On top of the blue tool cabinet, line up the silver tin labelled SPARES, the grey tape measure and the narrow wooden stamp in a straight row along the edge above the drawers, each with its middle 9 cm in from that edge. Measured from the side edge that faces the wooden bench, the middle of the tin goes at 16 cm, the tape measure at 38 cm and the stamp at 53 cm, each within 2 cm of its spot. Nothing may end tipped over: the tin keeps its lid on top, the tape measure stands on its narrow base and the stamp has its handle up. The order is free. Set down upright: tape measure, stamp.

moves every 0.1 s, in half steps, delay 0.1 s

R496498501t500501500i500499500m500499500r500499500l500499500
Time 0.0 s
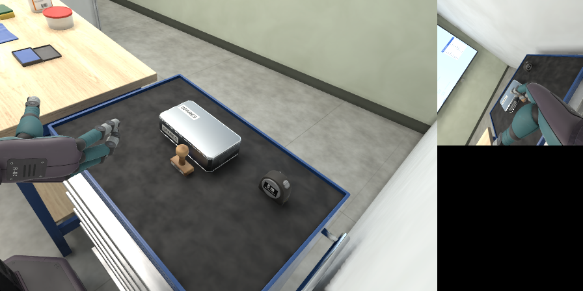C545 R453576339497517598595531498096t515488623i521606624m504606625r487607622l472604602e391483303

R509504502498502499500t500504501i500498501r500496500l500497501
R530512503494504500500t500515503i500493502m500495500l500498501
R559526507485510500500t500502501i500498501m500497500
R585536512480514502500
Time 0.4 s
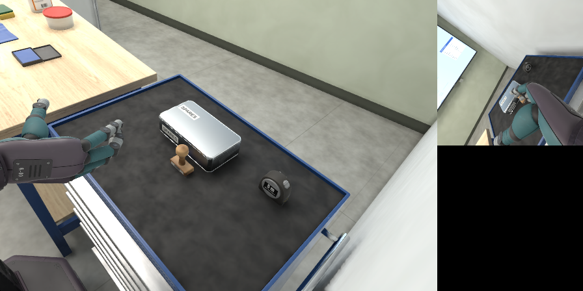C545 R456577340498519598595531496091t515496625i521601626m504603625r488603622l472602603e391483303

R601544516473518502500
R611548517469522501500l500499501
R616550517465524500500
R618550519463528501500l500500501
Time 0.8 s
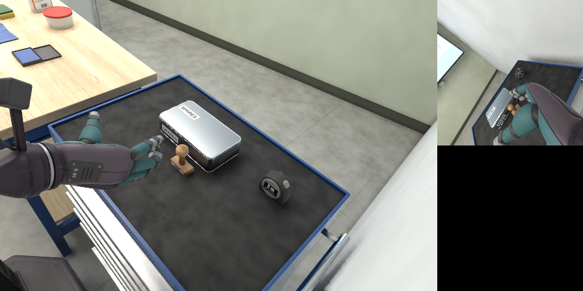C545 R475587342509536593593530480096t515492624i521602625m504602625r487603622l472602604e399487308

R619550521463530501500
R617550521460530499500e544534564
R617550521460530499500e548540575
R617550521460530499500e550550589
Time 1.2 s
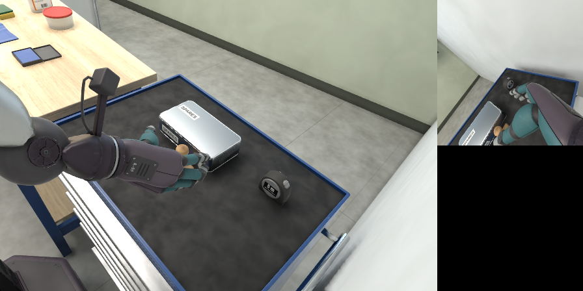C545 R494595344521552583589525462096t515492624i521602625m504602625r487603622l472600604e404491313

R619552521462532499500e551560600
R619552521464532498500e549574613
R619552521464530498500e546586618
R617550521466528500500e545600616
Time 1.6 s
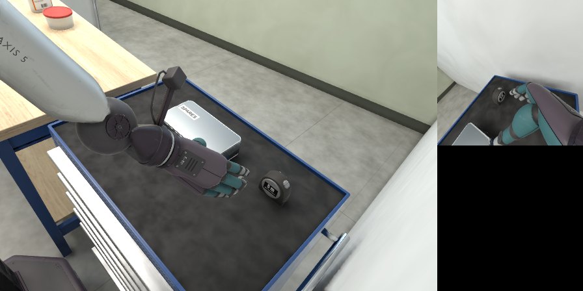C545 R514604347533568565581515444096t515492624i521602625m504602625r487603622l472600604e413500327

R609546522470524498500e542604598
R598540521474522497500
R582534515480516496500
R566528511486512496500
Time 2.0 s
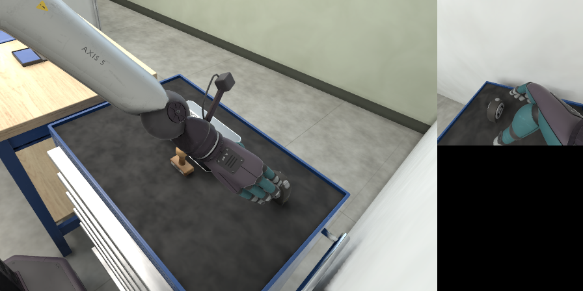C545 R532613350541577549573504432096t515492624i521602625m504602625r487603622l472600604e420515342

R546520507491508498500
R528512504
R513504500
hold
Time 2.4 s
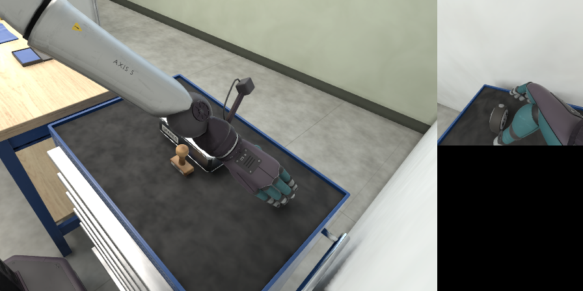C545 R541617351543579543570500429096t515492624i521602625m504602625r487603622l472600604e425526345

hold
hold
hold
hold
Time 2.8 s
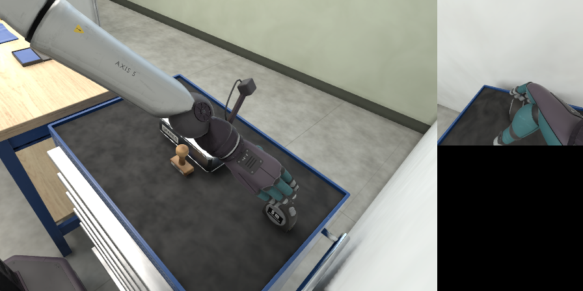C545 R541617351543579543570500429096t515492624i521602625m504602625r487603622l472600604e425526345

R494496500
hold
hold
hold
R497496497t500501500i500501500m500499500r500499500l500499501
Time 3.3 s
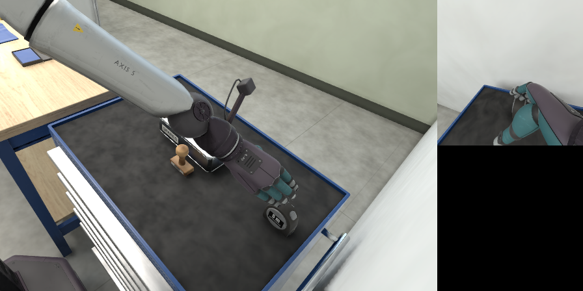C545 R541616351543579543570500429096t515492624i521602625m504602625r487603622l472600604e425526345

R496496480t500504500i500497500m500495500r500496500l500498501
R496496457i500497500
R496496430500502500500i500498500m500497500
R497498415i500502499
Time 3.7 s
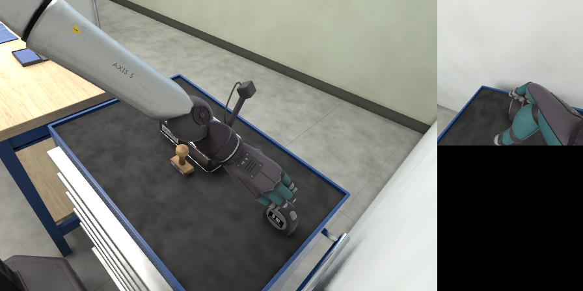C545 R541616347543579543570500429087t515495624i521596627m504598625r488599622l472599605e425525344

R501510414500504500500i500504498
R505524427t500501500i500508498
R513548461t500506501i500506498m500498500
R520564492t500500501i500504498m500499500
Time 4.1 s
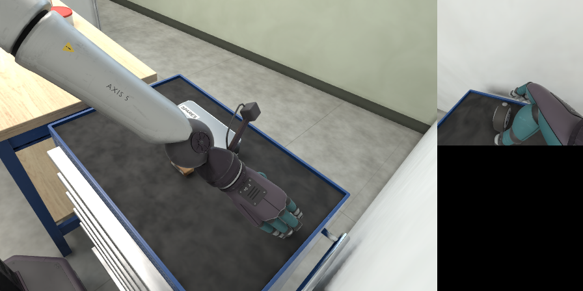C545 R541619334544579542569500427087t515496624i521598626m504598625r488599622l472598605e427525337

R523570514t500499500i500498499m500501500
R521566521m500501500
R516550518
R510534512
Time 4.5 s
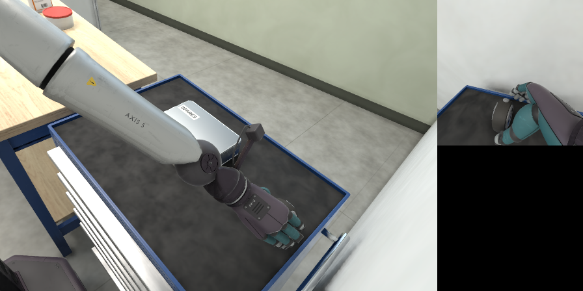C545 R546630335544579542569500427087t515496625i521598625m504598625r488599622l472598605e431535336

R504518507
hold
hold
hold
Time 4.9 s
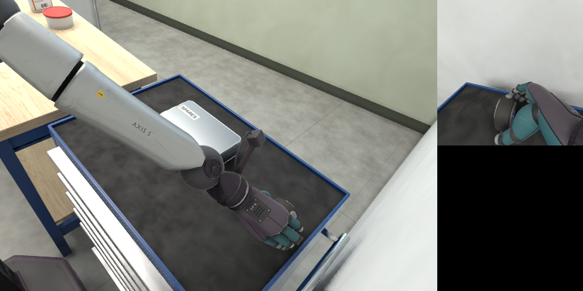C545 R547634336544579542569500427087t515496624i521598625m504598625r488599622l472598605e432541337

hold
Rt500505500i500494500m500495500r500495500l500498501
hold
R496498499t500505500i500494500m500495500r500495500l500497501
Rt500504500i500494500m500495500r500495500l500496502
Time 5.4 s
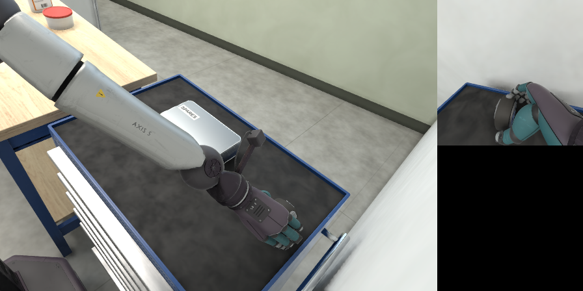C545 R547634336544579542569500427077t515501624i521592625m504593625r488594622l472596606e432541337

Rt500505500i500494500m500495500r500495500
Ri500494500m500495500r500495500l500493502
Rt500504500i500494500m500495500r500495500l500495502
Rt500504500i500499500m500495500r500495500l500495501
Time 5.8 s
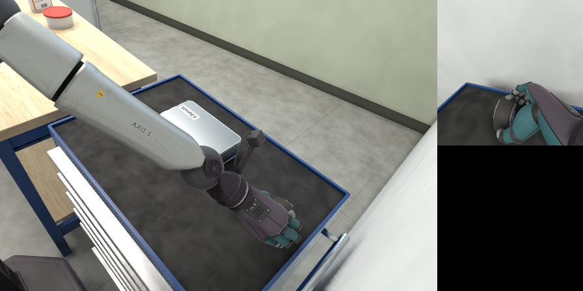C545 R547634336544579542569500427068t515505624i521587625m504589625r488589622l472590609e432541338

Ri500498500m500499500r500494500l500494500
Rt500513500i500493500m500498500
Rt501522499i500488500m500496500
Rt501524498i500487500m500494499
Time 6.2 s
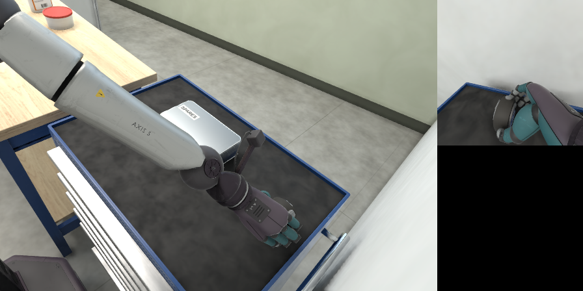C545 R547634336544579542569500427066t515506624i521586625m504588625r488583622l472583609e432541338

Rt501524497i500486499m500492499r500498500l500499500
Ri500485499
Rt501522498m500491499
hold
R498496501
R498484501
R498472501
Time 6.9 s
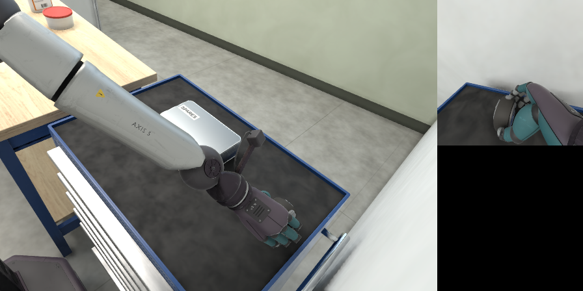C545 R547633336544579542569500427064t515508624i521586625m504588625r488581622l472582609e432541337

R498456501
R496450499
R496460499
R496476499t503523498i499486499
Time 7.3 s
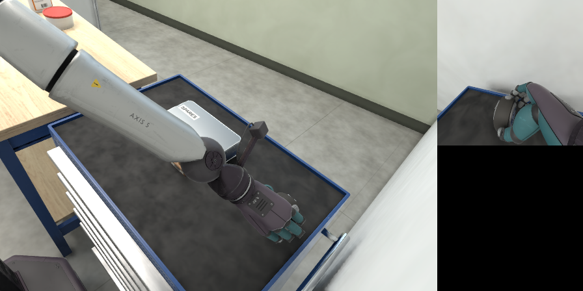C545 R547627336544579542569500427064t514508624i521585625m504588625r488581622l472582609e431536336

hold
hold
hold
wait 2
Re498508515
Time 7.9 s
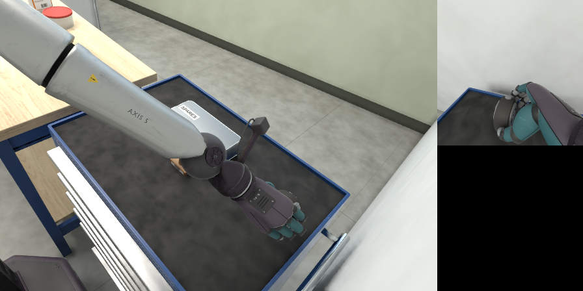C545 R547626336544579542569500427064t515508625i521586625m504588625r488581622l472582609e431535335

hold
hold
Re498510515
hold
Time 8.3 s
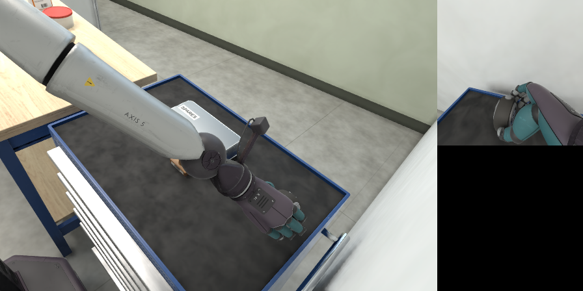C545 R547626336544579542569500427064t515508625i521586625m504588625r488581622l472582609e431536338

hold
Re498510515
R488494502
R464486505
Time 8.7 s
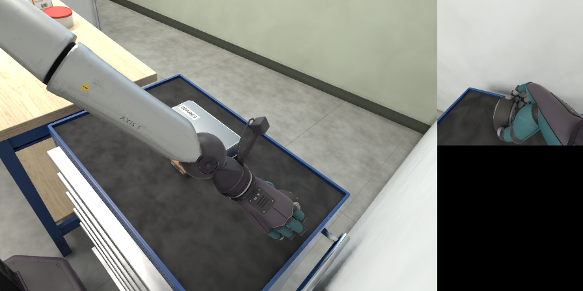C545 R547626336544579542569500427064t515508625i521586625m504588625r488581622l472582609e430536340

R434476509
R402470515
R376472518
R361482523
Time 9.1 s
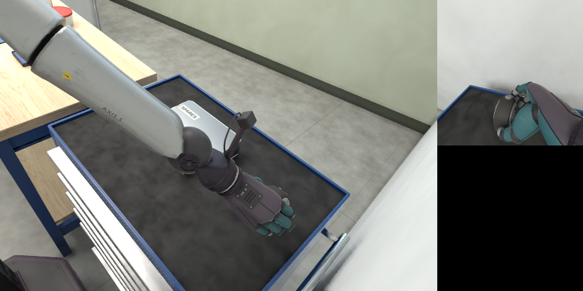C545 R539624337544579542569500427064t515508625i520586625m504588625r488581622l472582609e427529343

R355490525
R353496525500498500500
R353498523
R350500522
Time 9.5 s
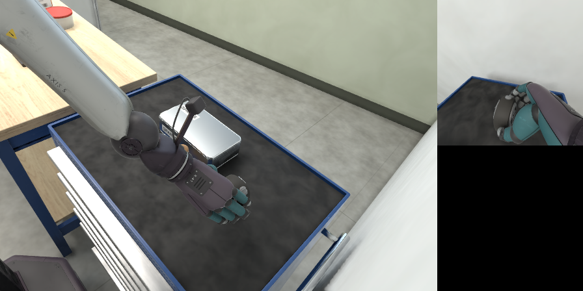C545 R514621342544579542569500427064t515508625i520586625m504588625r488581622l472582609e413513352

R353504523e435462549
R357510524
R373522521
R402540515
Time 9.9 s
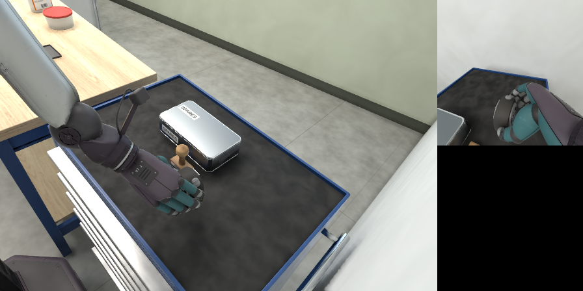C545 R493622345544579542569500428064t515508625i520586625m504588625r488581622l472582609e405508358

R434556509
R464556505
R484546501
R494526500
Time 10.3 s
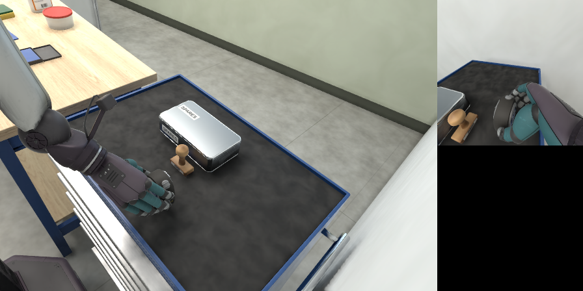C545 R480630347544579542569500428064t515508625i520586625m504588625r488581622l472582609e404512363

hold
hold
hold
hold
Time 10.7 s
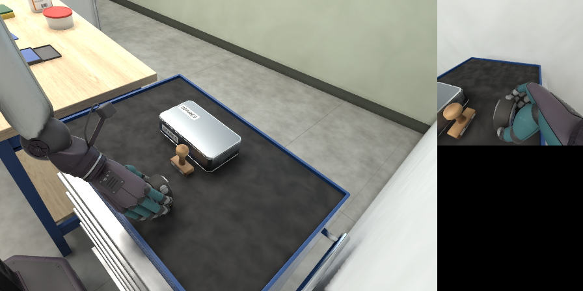C545 R479633347544579542569500428064t515508625i521586625m504588625r488581622l472582609e406514364

hold
hold
R498500499
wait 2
Rt501521498i500488499
Rt500512501i500498499m500497499r500501500
Rt501492501i500518496m500511497r500511499l500506499
Rt500469492i500537487m500530490r500527496l499519494
Rt500460485i500540483m500534488r500537490l498532485
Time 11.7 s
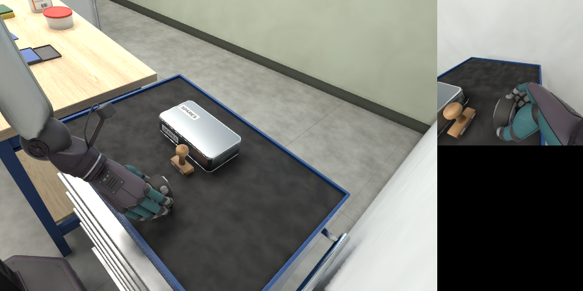C545 R479634347544579542569500428073t516505626i521594624m504593624r488586621l472586609e406514364

Rt501465482m500531486r500534487l498531481
Rt499482487i500512492m500516491r500522489l499523481
Rt499493493m500508494
Rm500503498r500507495l499506493
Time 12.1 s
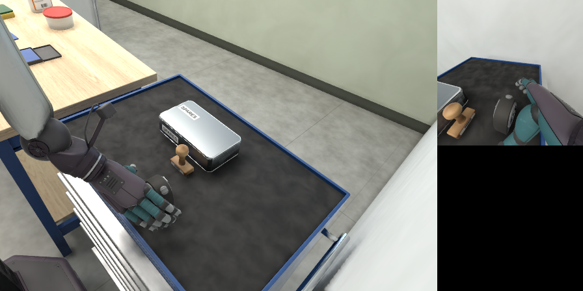C545 R479634347544579542569500428096t516465608i521629607m504629609r488625608l470621588e406514364

hold
Re514492477
Re527482450
Re538476426
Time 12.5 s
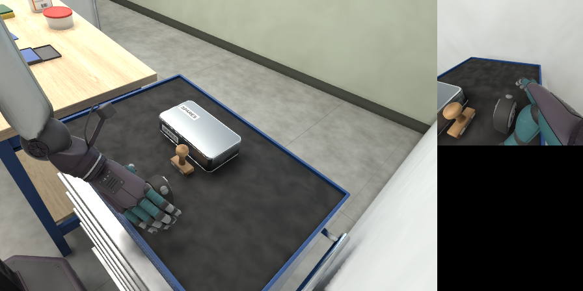C545 R479634347544579542569500428096t516464607i521630607m504631608r488630605l469625583e407513361

R499500498e540478417
Re540480411
Re539486409
Re538490405
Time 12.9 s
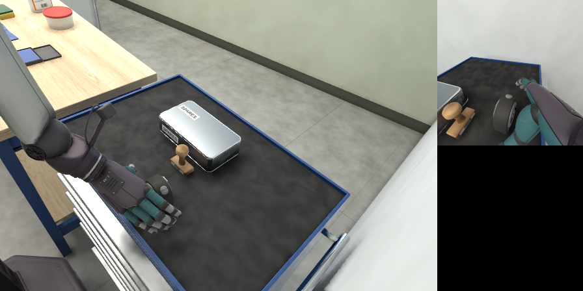C545 R479634347544579542569500428096t515464607i521630607m504631608r488630605l469625583e412511351

Re536494404
Re535500400
Re534506398
Re532512397
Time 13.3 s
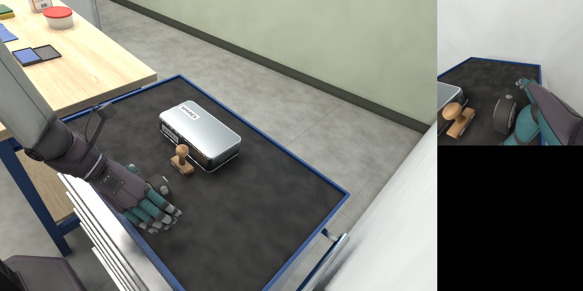C545 R479634347544579542569500428096t515464607i521630607m504631608r488630605l469625583e420510331

Re529518395
R492480494e511502413
R484458488e488474439
R480436489494492500500
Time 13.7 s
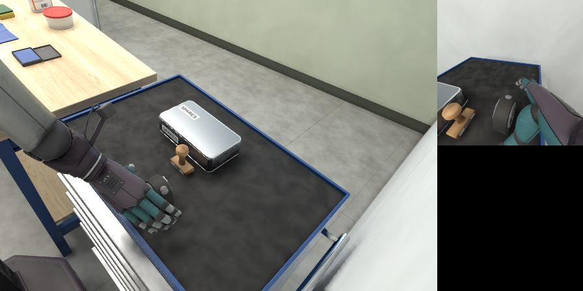C545 R479633347544580542569500428096t515464607i521630607m504631608r488630605l469625583e423511319

R483428499485484500500
R493434517475476501500
R502448535469470501500
R512464548466466500500
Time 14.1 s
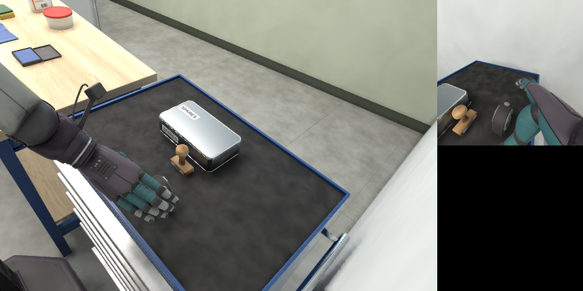C545 R477622347540583538575494434096t515464607i521630607m504631608r488630605l469625583e416502316

R518476553465466500500
R520484552465466500500
R520488552465466500500
R517490551465466500500
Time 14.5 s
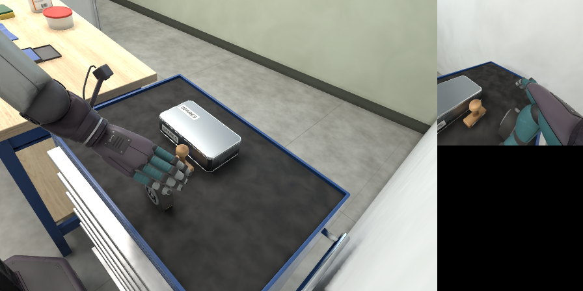C545 R480619355533590528586483453096t515464607i521630607m504631608r488630605l469625583e412498324

R518492553465464500500
R517492551465466500500
R517494549465466500500
R517494549465466500500
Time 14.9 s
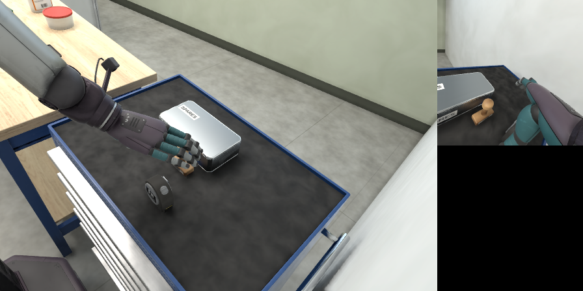C545 R483618364528595514594475478096t515464607i521630607m504631608r488630605l469625583e409498334

R516494547465466500500
R517494549465464500500
R516494547465464500500
R516494547465464500500
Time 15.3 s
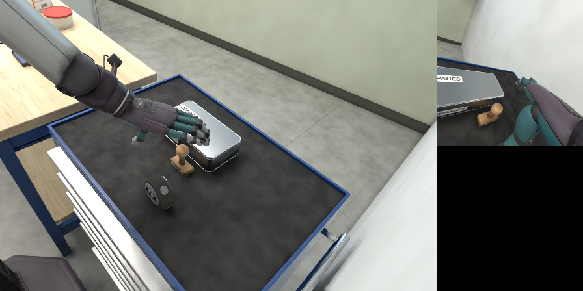C545 R486617372526596499596474503096t515464607i521630607m504631608r488630605l469625583e408500341

R516494547465466500500
R515496550465466500500
R515498550465466500500
R516500552465466500500
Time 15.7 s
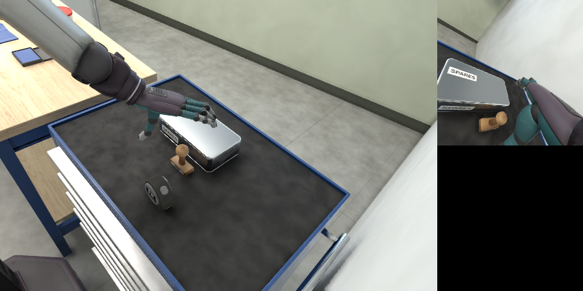C545 R489617378527595487594477524096t515464607i521630607m504631608r488630605l469625583e406501347

R517500551465464500500
R518500553465464500500
R518502553464464498500
R519504557464464498500
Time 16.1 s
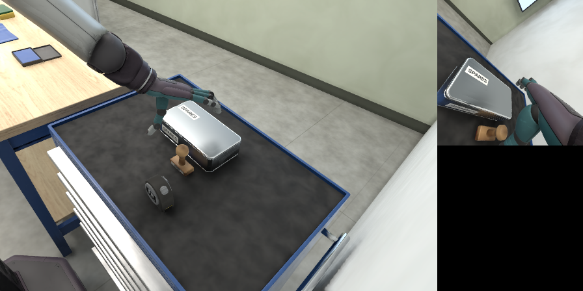C545 R493617387531591472586486549096t515464607i521630607m504631608r488630605l469625583e404506357

R519506557465466500500
R519506557466468500500
R519508555471472500500
R515508542479478500500
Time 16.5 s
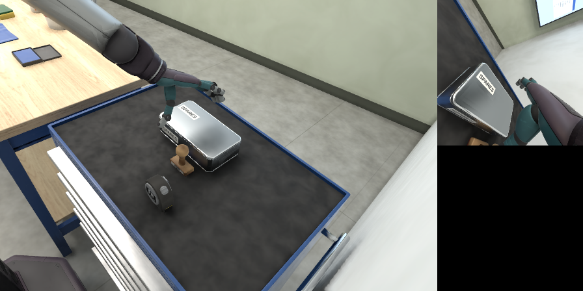C545 R496618396537585462577495564096t515464607i521630607m504631608r488630605l469625583e405510361

R510504526
R503502511
hold
hold
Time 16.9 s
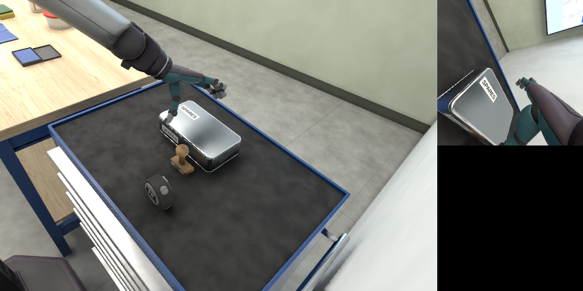C545 R498619400539582459572500570096t515464607i521630607m504631608r488630605l469625583e408513361

R498498501
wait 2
R504520493t500503503i500497502m500497502r500496504l501497504
R508542485t500504503m500498501
R513560479t500503503i500496504m500496504
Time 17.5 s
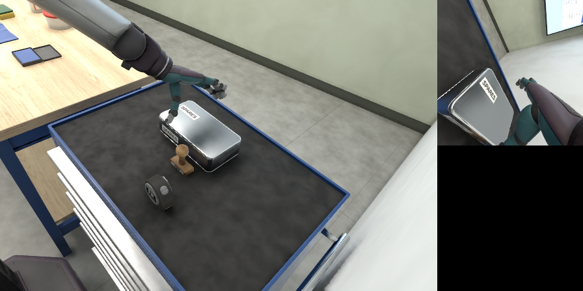C545 R498620400539582459572500570096t515465608i521629608m504629609r488629606l470624585e408514361

R515564479t500503502i500498501m500499500
R511554482t500509505i500495503m500497501
R508540485t500500499i500498501m500499500
R504522493t500504502i500496503m500498502
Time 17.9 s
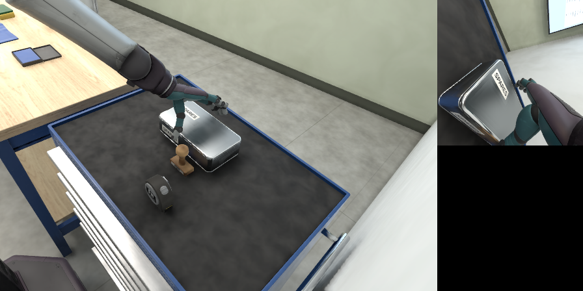C545 R501631397539582459572500570096t515472612i521624611m504626611r488626609l470622587e411522364

Rt500496498i500502499m500502500
Rt500503502i500499500m501500500
Rt500508506i500497502m500498501
Rt500498499i500501499m500499501
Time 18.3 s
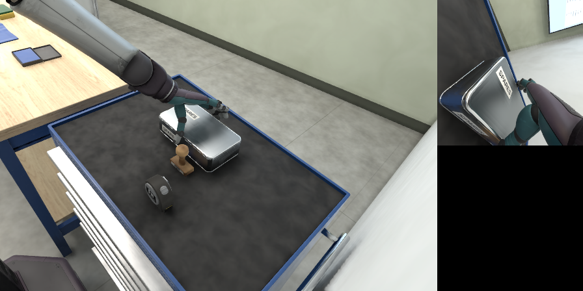C545 R502632397539582459572500570096t515471612i521623612m504627611r488626609l470622587e411523365

Rt500495497
Rt500493495i500503499m500490508r500488509l502489510
Ri500503499m500488509
Rm500488509r500487509l501489509
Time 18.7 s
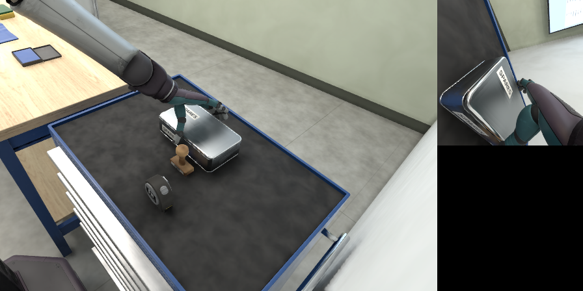C545 R502632397539582459572500570096t515468610i521625611m504621616r488621613l471617593e411523365

Rt500502502i500498501m500502498r500499500l500501500
Rt500507505i500494503m500502497r500502499l500502498
Rt500511508i500492505m500501498r500503498l500503498
Rt500511506i500493504m500498500
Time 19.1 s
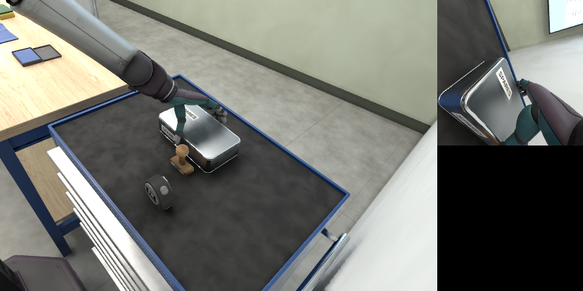C545 R502632397539582459572500570096t515474615i521621613m504617618r488616616l472613595e411523365

Rt500499500i500499502m500497503r500494503l500496504
Rt500499500i500494505m500497503
Rt500497498i500503498l500495503
Rm500495503
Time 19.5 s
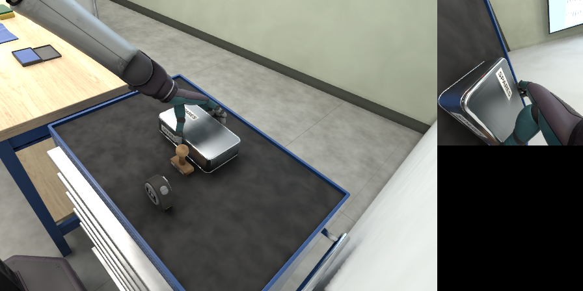C545 R502632397540582459572500570096t515475616i520618617m504614621r488611619l472609599e411523365

Rt500504502i500498501m500499500r500501500
Rt500509504i500494504m500498500l500501500
Rt500514505i500491505m500498499
Rt501511503m500496500
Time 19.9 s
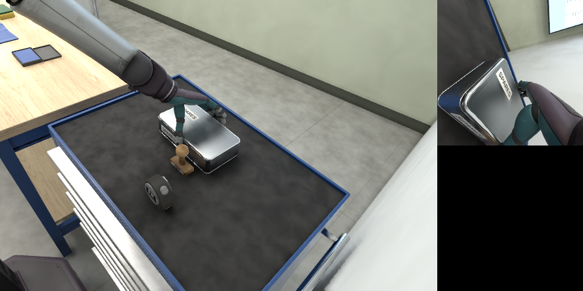C545 R502632397540582459572500570096t515480618i520617617m504613621r488612619l472609599e411523365

Rt501509504i500492504m500494502r500498501l500498501
Rt500507503
hold
R496500499
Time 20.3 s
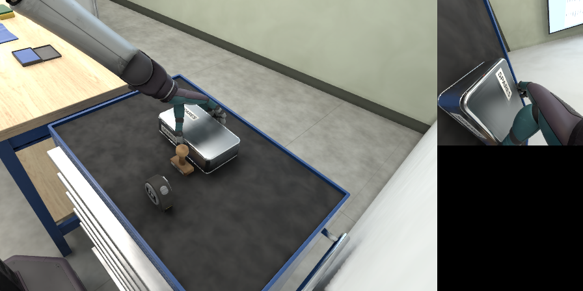C545 R502632397540582459572500570096t515480619i520617618m504612622r488610620l472607600e411523365

R486500508e491504513
R473500523
R453500544
R438500558
R426500568
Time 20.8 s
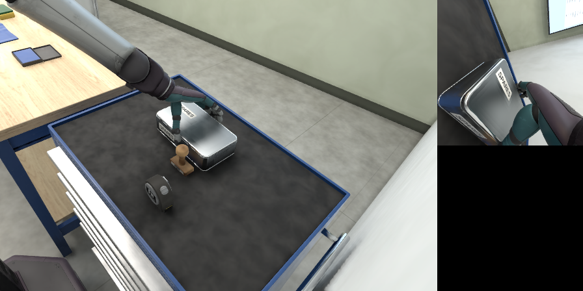C545 R499632400539582459572500570096t514481619i520617617m504612622r487610620l472607600e409522367

R419500570
R412500562e458494535
R403502546
R399500518
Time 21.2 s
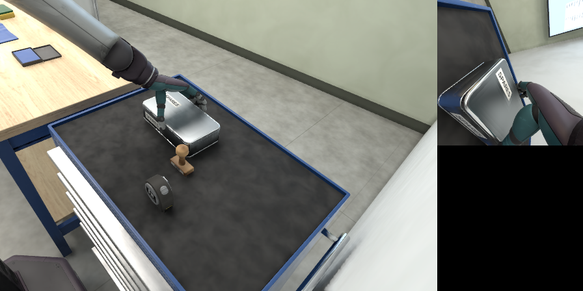C545 R485632412540582459572500570096t514481619i520617617m504612622r487610620l472607600e401520373

R397502489t501507502i501493503m500494501r500498501e467464502
R402502460r500496501e489458478
R409500442e498456467
R416500429
